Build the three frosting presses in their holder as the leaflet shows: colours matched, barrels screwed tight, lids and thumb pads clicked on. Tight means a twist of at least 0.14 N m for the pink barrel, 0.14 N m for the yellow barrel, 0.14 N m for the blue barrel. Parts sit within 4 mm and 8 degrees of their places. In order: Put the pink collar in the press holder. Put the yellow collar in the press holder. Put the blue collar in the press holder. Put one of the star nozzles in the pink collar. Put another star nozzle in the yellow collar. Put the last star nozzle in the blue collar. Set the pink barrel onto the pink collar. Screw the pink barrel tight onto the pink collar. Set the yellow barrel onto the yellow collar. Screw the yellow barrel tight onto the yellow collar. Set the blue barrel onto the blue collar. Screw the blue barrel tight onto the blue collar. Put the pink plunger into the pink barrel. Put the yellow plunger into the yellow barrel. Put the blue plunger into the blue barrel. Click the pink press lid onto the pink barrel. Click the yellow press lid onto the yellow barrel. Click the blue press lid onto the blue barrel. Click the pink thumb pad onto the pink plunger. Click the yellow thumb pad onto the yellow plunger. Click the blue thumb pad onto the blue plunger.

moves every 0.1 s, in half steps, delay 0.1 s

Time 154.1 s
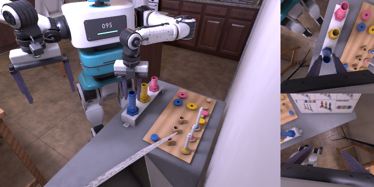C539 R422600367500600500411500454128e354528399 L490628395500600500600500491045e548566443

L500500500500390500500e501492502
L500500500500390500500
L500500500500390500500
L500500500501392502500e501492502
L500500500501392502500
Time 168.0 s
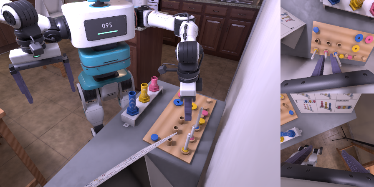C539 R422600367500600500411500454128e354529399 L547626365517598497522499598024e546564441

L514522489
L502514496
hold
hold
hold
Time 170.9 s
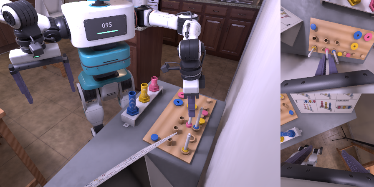C539 R422600367500600500411500454128e354528399 L548624370519598495522501598011e551563445

L457476600504496502500
L457480600
L457482600504496502500
L457482600503496501500
L457480600503496501500e525486543
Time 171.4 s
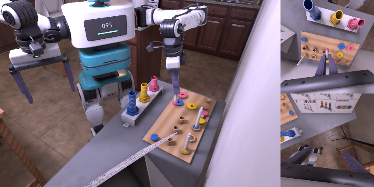C539 R422600367500600500411500454128e354529399 L537618397520598495519501598011e565558461

L457480600e522484541
L456480598504496502500e516484535
L456482598e511484531
L457482597503496501500e507470531
L461486591503496501500e504464530
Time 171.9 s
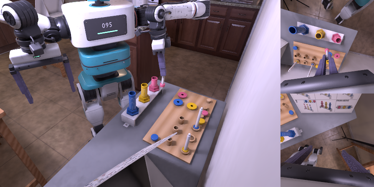C539 R422600367500600500411500454128e354528399 L526612421520598496516501599011e571554472

L465492579e500470523
L474498557503498501500
L484500535
L493500516
L498500504
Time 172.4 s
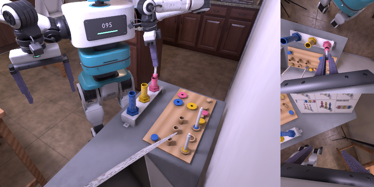C539 R422600367500600500411500454128e354528399 L519610440520598497514500599011e571547478

hold
hold
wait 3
L497508499
L497518499
L499528498
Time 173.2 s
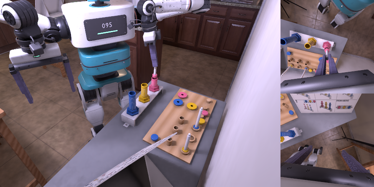C539 R422600367500600500411500454128e354528399 L518612440520598497514500599011e571548477

L500536500
L500548500
L500558500
L500550500
L498534501
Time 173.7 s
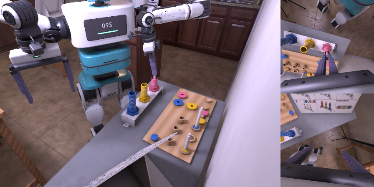C539 R422600367500600500411500454128e354528399 L518624440520598497514500599011e572554475

L500520500
L500512500
hold
hold
L500500500501500502515
hold
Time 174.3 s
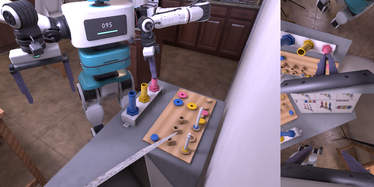C539 R422600367500600500411500454128e354528399 L518628440520598497514500599011e572557474

hold
hold
hold
hold
hold
hold
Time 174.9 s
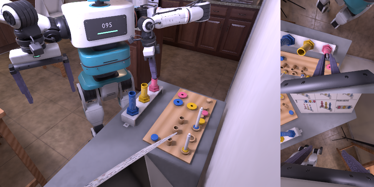C539 R422600367500600500411500454128e354528399 L518628440519598497514500599026e573557475

hold
hold
L500486500
L499468498
L501448497e495466508
L504440491499502498503
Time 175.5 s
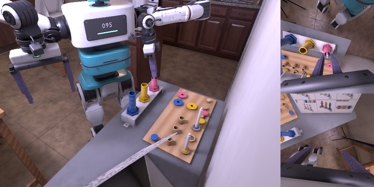C539 R422600367500600500411500454128e354528399 L518625440519598497514500599026e572555475

L510458466499506498500
L516484440501512497500
L523500417501518497500
L526506406500520496495
L528508402498522497500
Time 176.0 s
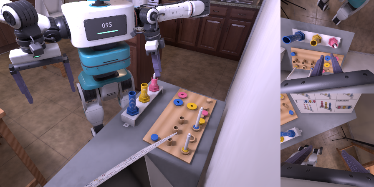C539 R422600367500600500411500454128e354528399 L522616425520598496524499597029e570551472

L527508400496522498500e484506470
L527508400495522496500e480504466
L526508399497522495500e478506462
L526508399497522495500e475506461
L529508399495522496500
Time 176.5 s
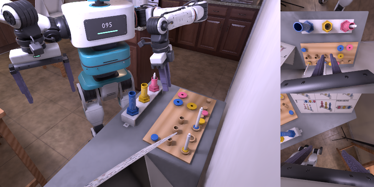C539 R422600367500600500411500454128e354528399 L529618401522597491542499591024e565554462

L529508399495522496500
L528508398495522496500
L526508399495522496500
L526508399494524497500
L526508399494524497500e454508457
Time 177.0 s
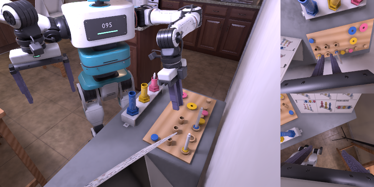C539 R422600367500600500411500454128e354528399 L537620371522596484561499579024e556557450

L527508400494522497500
L524508411494518497500
L519514431495514496500
L512518458496510498500
L504520479
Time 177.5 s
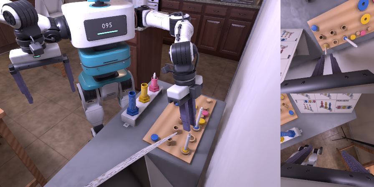C539 R422600367500600500411500454128e354528399 L543623350521595479573500569024e541561438

L500512493
L499506498
L500502500499500498500
hold
hold
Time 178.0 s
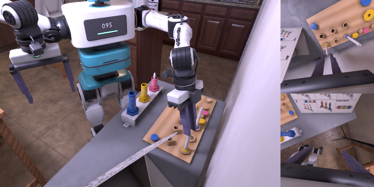C539 R422600367500600500411500454128e354529399 L543626347521595477574500567024e540563437

hold
L502512499
L503526501
L503536501
L502534499
